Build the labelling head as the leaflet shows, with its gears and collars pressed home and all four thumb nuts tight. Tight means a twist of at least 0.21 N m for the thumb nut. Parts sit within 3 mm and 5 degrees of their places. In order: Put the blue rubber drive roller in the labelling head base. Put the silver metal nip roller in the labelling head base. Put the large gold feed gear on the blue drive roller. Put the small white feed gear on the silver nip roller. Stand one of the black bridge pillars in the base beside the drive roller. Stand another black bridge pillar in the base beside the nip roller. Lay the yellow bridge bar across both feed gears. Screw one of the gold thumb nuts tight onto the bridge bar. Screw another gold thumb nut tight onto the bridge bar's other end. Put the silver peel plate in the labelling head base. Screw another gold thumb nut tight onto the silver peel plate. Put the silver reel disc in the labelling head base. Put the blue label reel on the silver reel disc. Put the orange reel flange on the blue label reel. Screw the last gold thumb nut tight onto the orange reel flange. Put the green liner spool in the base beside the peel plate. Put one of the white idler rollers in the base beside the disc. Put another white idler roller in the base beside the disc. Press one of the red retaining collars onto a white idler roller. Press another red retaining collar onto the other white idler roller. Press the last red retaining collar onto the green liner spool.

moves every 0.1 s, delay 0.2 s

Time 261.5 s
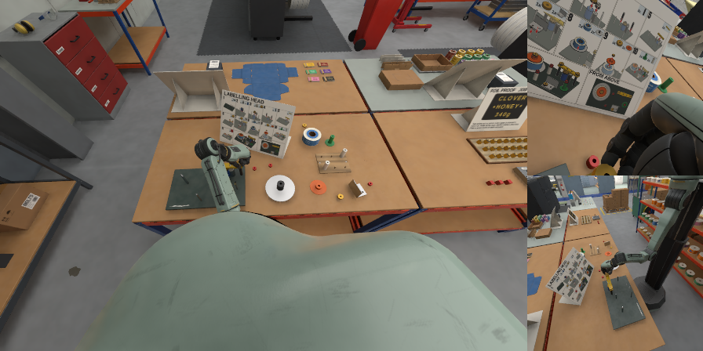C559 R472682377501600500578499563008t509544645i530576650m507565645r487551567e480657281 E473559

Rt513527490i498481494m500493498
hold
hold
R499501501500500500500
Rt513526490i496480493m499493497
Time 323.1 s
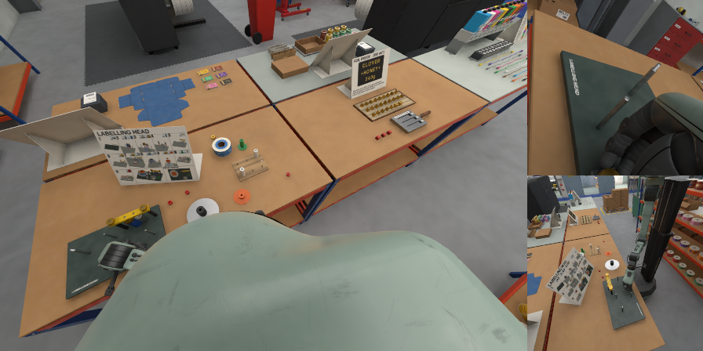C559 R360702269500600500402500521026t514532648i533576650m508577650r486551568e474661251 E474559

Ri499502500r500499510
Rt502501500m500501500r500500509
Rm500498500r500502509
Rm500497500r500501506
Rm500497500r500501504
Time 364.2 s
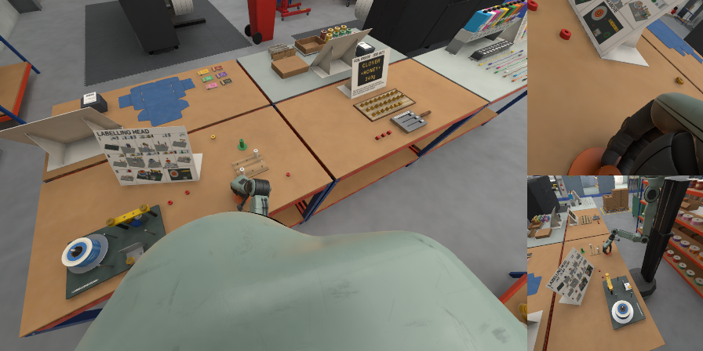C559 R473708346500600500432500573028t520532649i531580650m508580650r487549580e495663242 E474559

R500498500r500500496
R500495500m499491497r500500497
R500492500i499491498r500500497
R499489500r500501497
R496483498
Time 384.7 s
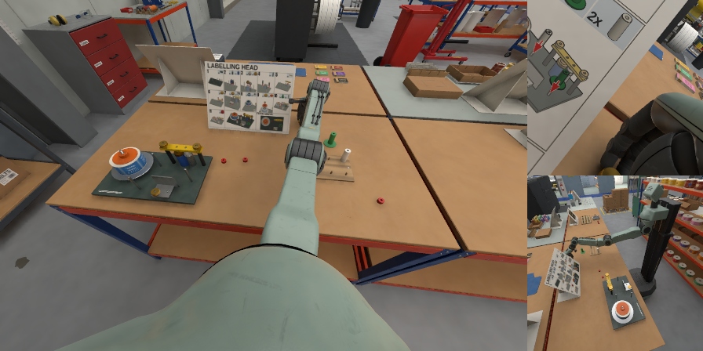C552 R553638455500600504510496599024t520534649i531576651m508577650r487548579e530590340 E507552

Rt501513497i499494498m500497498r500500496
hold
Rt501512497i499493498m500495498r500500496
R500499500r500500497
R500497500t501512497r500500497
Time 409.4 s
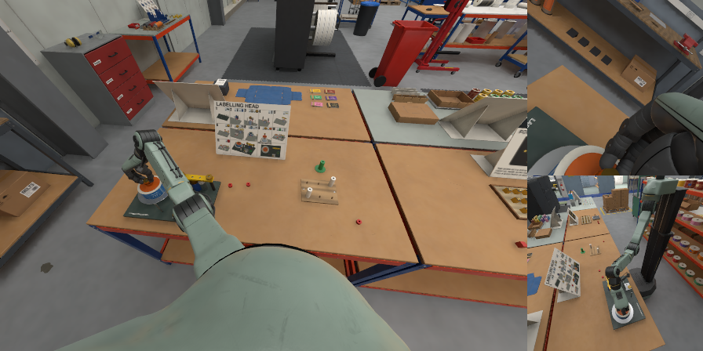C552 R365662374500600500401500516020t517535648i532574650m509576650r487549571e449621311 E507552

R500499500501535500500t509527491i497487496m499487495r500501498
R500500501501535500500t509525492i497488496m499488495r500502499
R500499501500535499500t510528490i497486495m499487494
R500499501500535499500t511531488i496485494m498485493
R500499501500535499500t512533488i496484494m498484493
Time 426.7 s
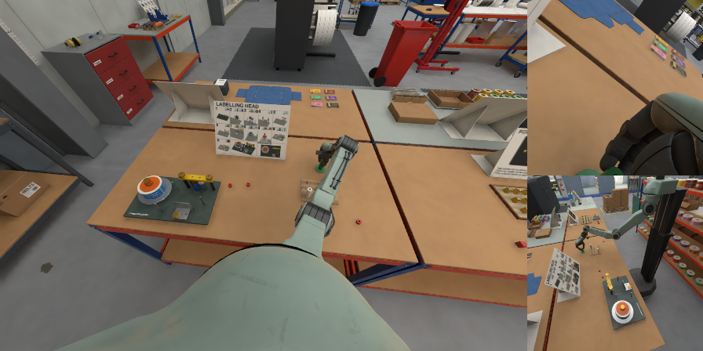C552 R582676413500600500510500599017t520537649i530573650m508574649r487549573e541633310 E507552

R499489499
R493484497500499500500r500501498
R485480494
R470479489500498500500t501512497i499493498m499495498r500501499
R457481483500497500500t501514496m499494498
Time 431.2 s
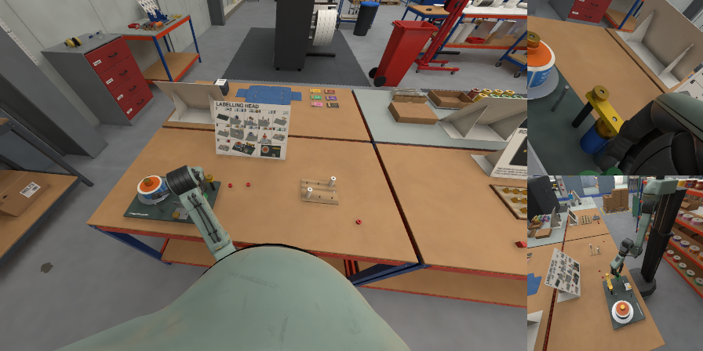C552 R430658355500600500471500596016t521538649i531572650m508573650r487551568e480658276 E507552

R500526499
R500518500
R500511500t500510497i499494498m500495498
R500506500
R499504500
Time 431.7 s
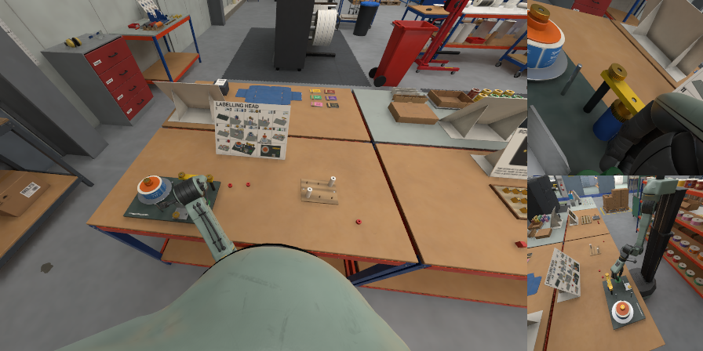C552 R430671354500600501471499596016t521537649i531572650m508573650r487551568e485661269 E507552

Rt500511497
hold
Ri499495499
hold
Rt501509498i500496499m500497498
Rt500503499i500499499m500499499
R500499500t500499500i500500499m500500501
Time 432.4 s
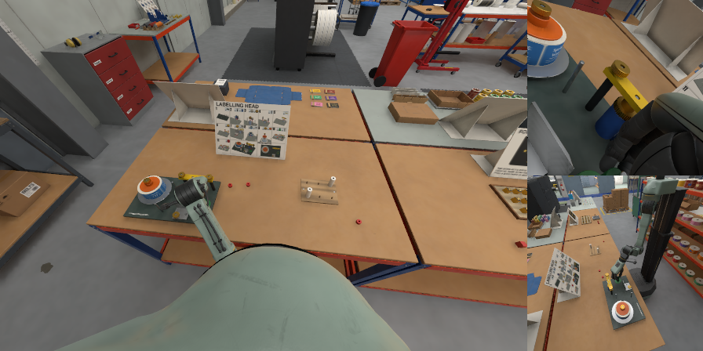C552 R430672354500600501471499596016t520537649i531572650m508573650r487551568e486662268 E507552

Ri499501500m500501500
R500497500t500499500
R500492499t500499500i500501500m500501499
R500484500t500497500i500503500m500503500
R500473500t500494500i500509500m500508500r500499503
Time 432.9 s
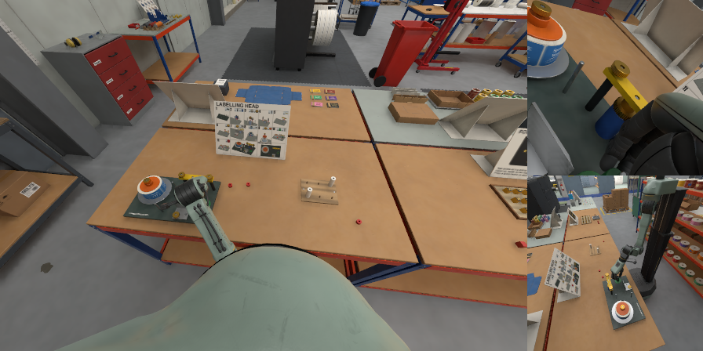C552 R430672354500600501471499596020t519535649i530573650m508575650r487551568e486662268 E507552

R500466500r500499506
R500471500t500498500r500499506
R500481500m500501500r500499507
R500490500r500499506
Rr500499505
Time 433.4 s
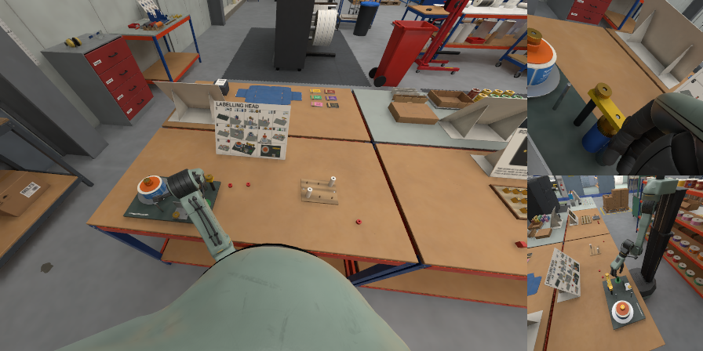C552 R430658354500600501471498596034t519529649i530582650m508583650r487550573e481659274 E507552

hold
hold
Rt500499500i500502500m500499500
Rt500490502i499513503m499491496
Rt500475502i496525502m498474473
Rt500464500i494531500m499472454
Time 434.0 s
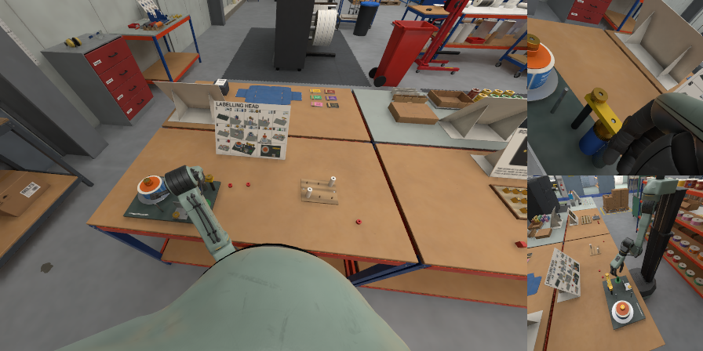C552 R430656354500600501471499596033t519530649i530583650m508582650r487549580e480658276 E507552

Rt501471498i491529496m499485453
Rt500481496m501495469
Ri495508497
Rm501499494
hold
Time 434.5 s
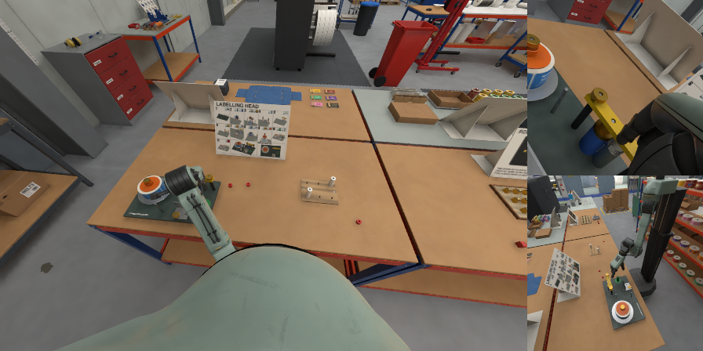C552 R430656354500600501471499596077t520491649i521622649m507554596r487549580e480658276 E507552

R501499500t500506501i500493501
R504493501t500510501i500490501
R511488502t500512501i500488501
R528486503500502500500t500511500i500490500
R544488505500504500500t500511500i500490500
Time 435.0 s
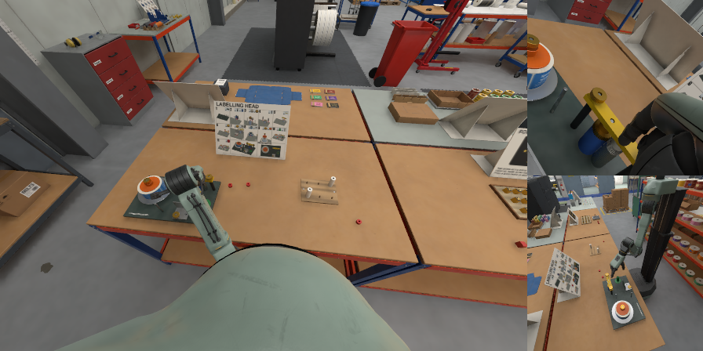C552 R431655354500600501471499596073t519493648i520618650m508553590r487549580e480658277 E507552

R556493506500504500500t500511500i500489500
R564498507500505499500t500511500i500489500
R566503507499506499500t500511500i500489500
R565504507499506499500t500511500i500489500
R564505507500506499500t500510500i500489500
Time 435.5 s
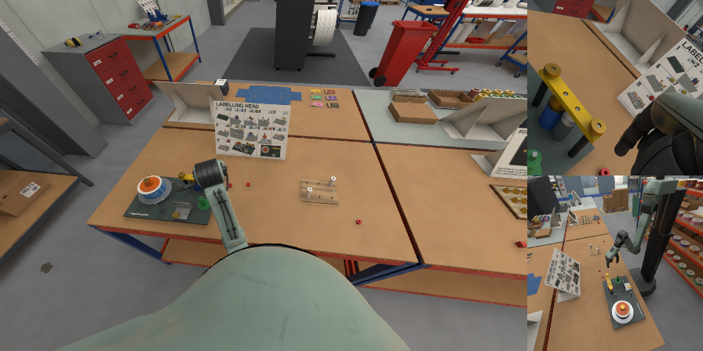C552 R456650357500600502478498597046t519511649i520600650m508553590r487549580e489659278 E507552

R565506507500506500500t500509500i500489500
R565506507500507499500t500509500i500496500
R565506507500507499500t500502500i500496500
R564506507500507499500t500503500
R564506508499507499500t501500500i500499500
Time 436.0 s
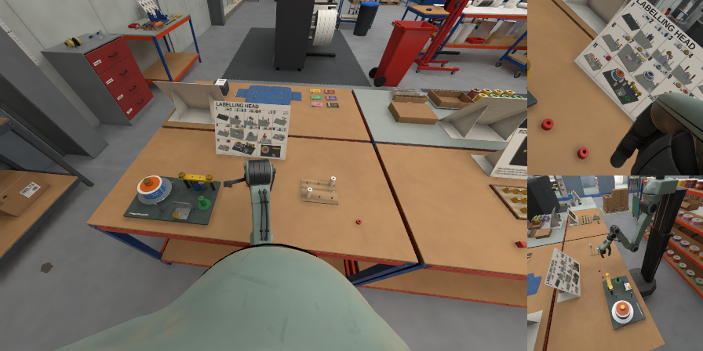C552 R493652361499600501489499599023t519526649i520585650m508552590r487549580e502661275 E507552

R564506508500506499500t501505499i501495499m500500498r500500499
R564507507500506499500t500501500i500499500m499500500r500499500
R564509507500506499500t500502500i500499500
R562512507500506499500t500506499i500494499m500500498r500500498
R555517506500505499500t500501500i499500500m500500501r500501500
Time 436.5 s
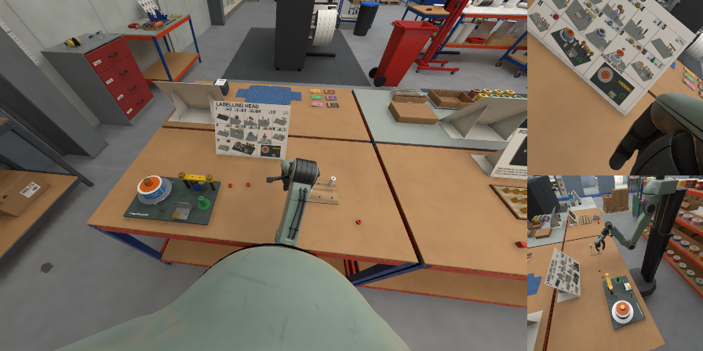C552 R529656364499600500501500600018t520530648i520581649m508552589r487549579e514660277 E507552

R545519505500504499500t500505499i500495499m500500499r500501499
R527517503t500497501i500504501m500500502r500500501
R511513502
R502508501
R500504500i499501500r500500501
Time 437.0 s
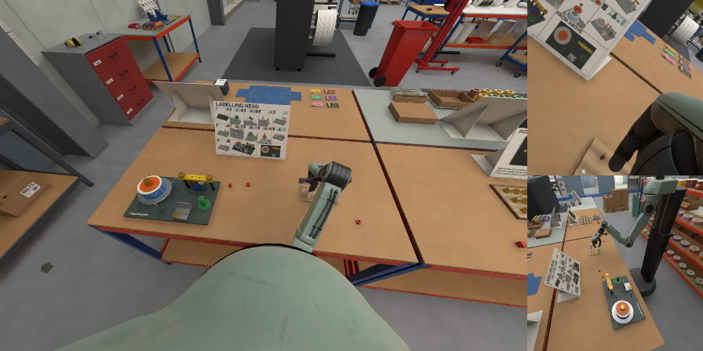C552 R556665367499600500509501600013t520533648i520579649m508552588r487549579e522658278 E507552

hold
hold
hold
hold
R499502501500501500500
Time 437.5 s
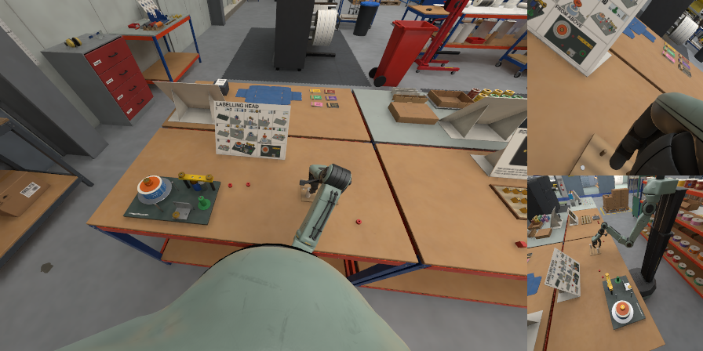C552 R557667367500600500509500600018t520530649i520582650m508552590r487549580e522659277 E507552

R500506501
R500511500
R500514500
R500512500
R500508499t500502500i500499500
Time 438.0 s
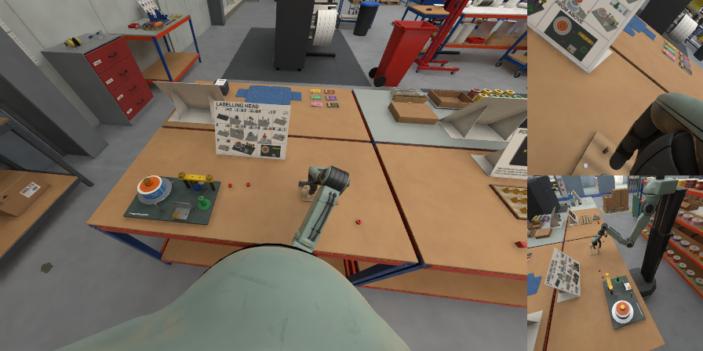C552 R557671367500600500510500600018t520530649i520582650m508552590r487549580e521659275 E507552

R500504500t500506500i501495500
R500502500501500500500
R500502500t500505500i501495500
Rt500504500i500496500
Rt500504500i500496500
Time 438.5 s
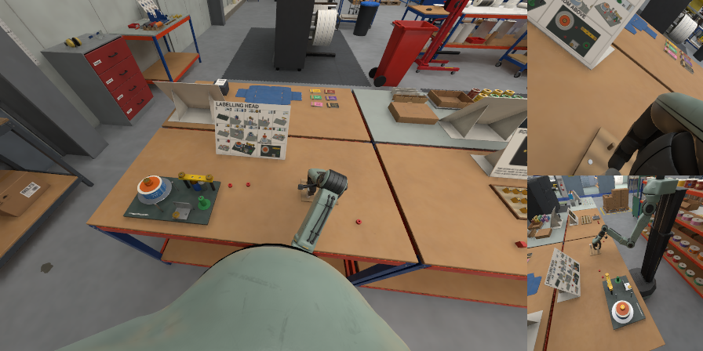C552 R557674367500600500510500600011t520535649i521578650m508552590r487549580e520660273 E507552

Rt500503499i500498499
Rt500508497i501492497m500500497r500500497
Rt501514496i502487496m500499496r500500496
R500499500t501515496i502486496
R500495500m500500496r500500496
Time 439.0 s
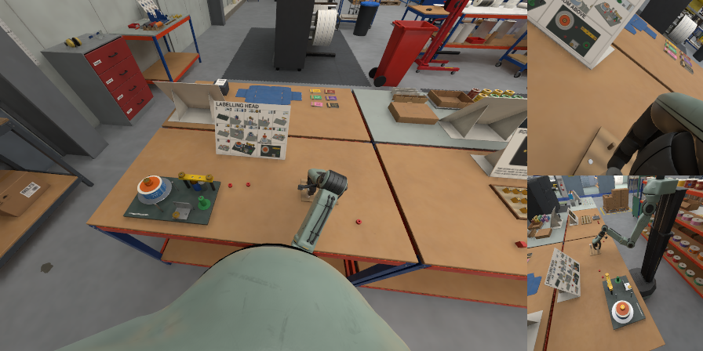C552 R557674367500600501510499600007t520537648i521576649m508552588r487549578e520660273 E507552

R500489500m500500496
R499483500i502486496m500500496r500500497
R498478500m500500496r500501497
R490475500499498500500
R478473501500496500500m500500496r500501497
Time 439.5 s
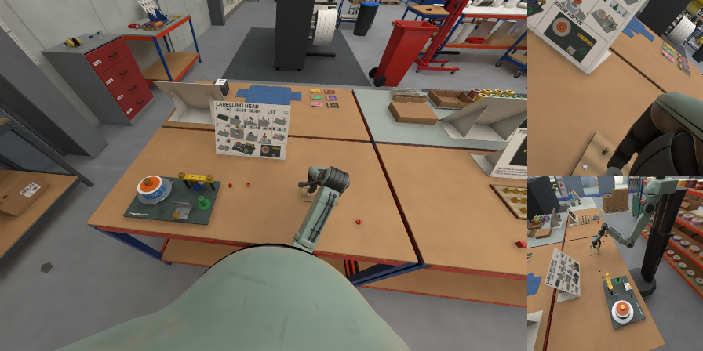C552 R556668367500600501510499600006t520538648i521576650m508552582r487549573e521659275 E507552

R461475502500493500500
R447478502499491500500m500501497r500501497
R440481503499490500500
R437484503500489500500
R437487503500488501500m500501499r500501499
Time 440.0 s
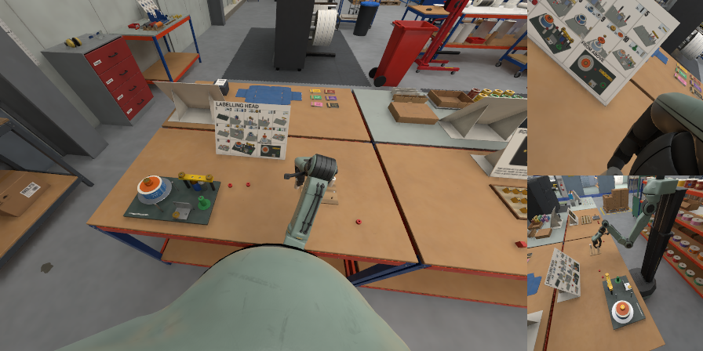C552 R537655368501600501498499600007t519538648i521576650m508553577r487550569e519658281 E507552

R437489503499487501500
R436489503500486501500
R436489503500486501500
R436489503500486501500
R437489503500485501500
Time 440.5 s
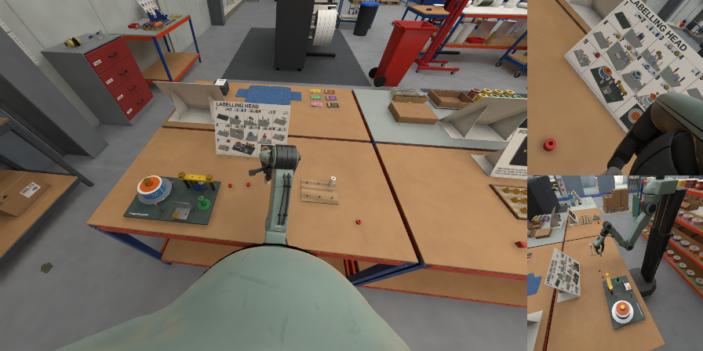C552 R502648370501600501474499597007t519538648i521576650m508554576r487552567e508657286 E507552

R437490503500485501500
R436490503499485502500
R436489503499485502500
R436489503500485501500
R436489502501486501500
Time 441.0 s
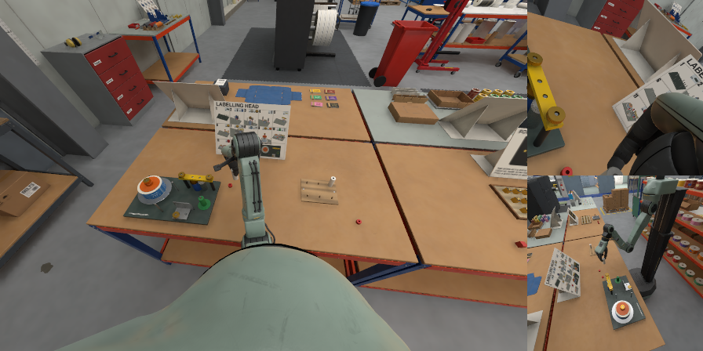C552 R466642372500600500449500586007t519538648i521576650m508554576r487552567e496653295 E507552

R436489502500486501500
R436489503500486501500
R436490504501487501500
R436494503501487501500
R436498503500488501500
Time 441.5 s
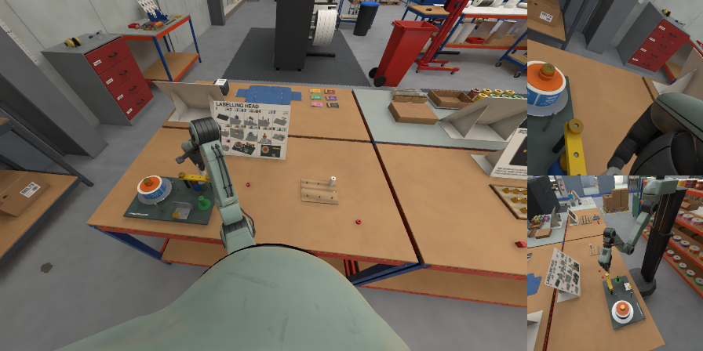C552 R431636373501600500428501569007t519538648i521576650m508554576r487552567e480644303 E507552

R439506503500489502500
R444516502501490502500
R458526502501492501500
R472532502501494501500
R486528501501496502500
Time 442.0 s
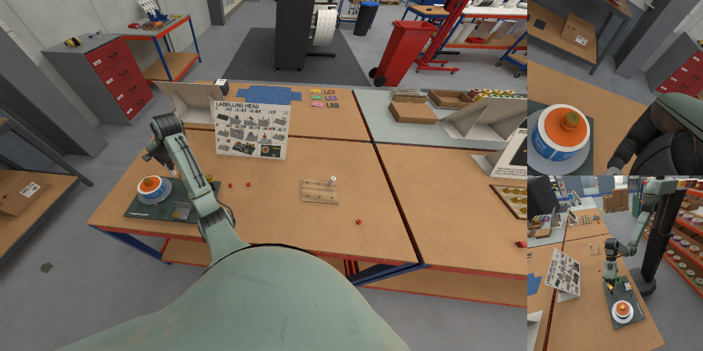C552 R398640375501600500415501552007t519538648i521576650m508554576r487552567e464635307 E507552

R496519500
R500510500500499501500
R500504500
hold
hold
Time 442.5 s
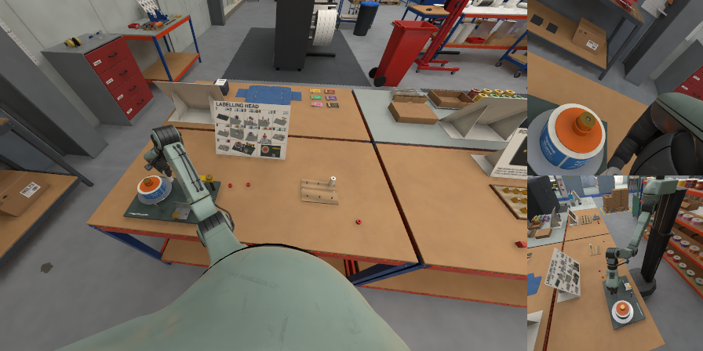C552 R393650375500600500412500547007t519538648i521576650m508554576r487552567e463637304 E507552

hold
R500504500
R500507500
R500508499
R501507499
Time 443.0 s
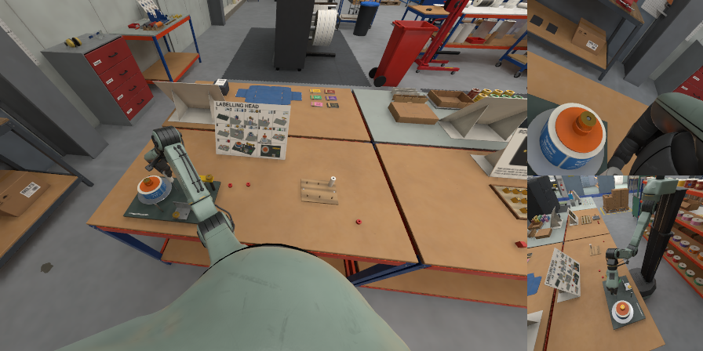C552 R393652375500600500412500547007t519538648i521576650m508554576r487552567e463637304 E507552

R501505500
R500503500
R500502500
hold
hold
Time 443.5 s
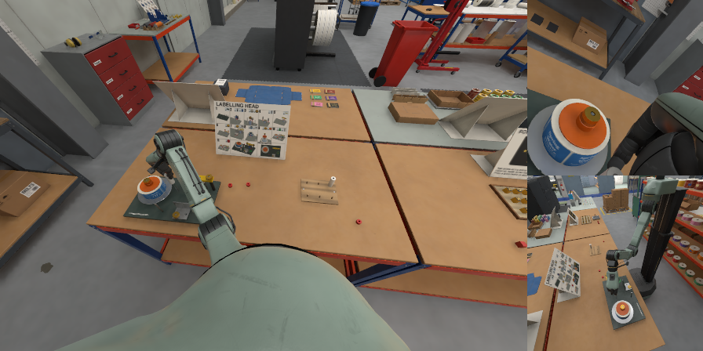C552 R393655375500600500412500547007t519538648i521576650m508554576r487552567e464639303 E507552

hold
R500504500501500500500
R500510500
R500519499501500501500
R501527499
R501530499500500501500
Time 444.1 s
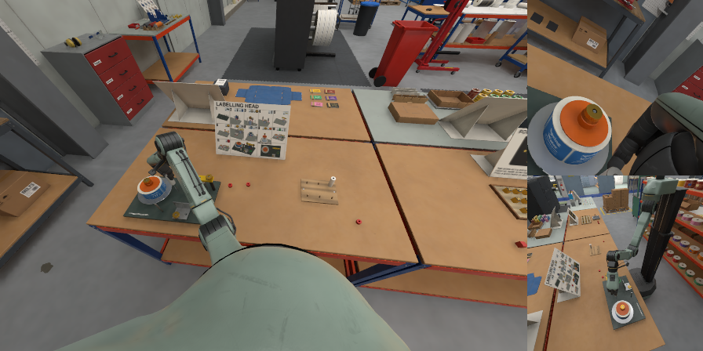C552 R393657375500600501412500547007t519538648i521576650m508554576r487552567e464640302 E507552

R501526500501500502500
R501518500
R500511500
R500506500
R500503500
